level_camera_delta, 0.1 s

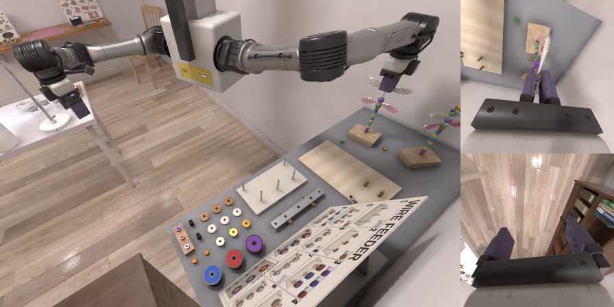R -557 363 601, 0 100 0, 79 0 -61, 94. L 489 416 654, 0 100 0, 75 0 66, 11. Base. Camera 1450, -7 72 69, 100 10 0

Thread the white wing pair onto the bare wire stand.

R500500500 L500509500500500500497 B500500500
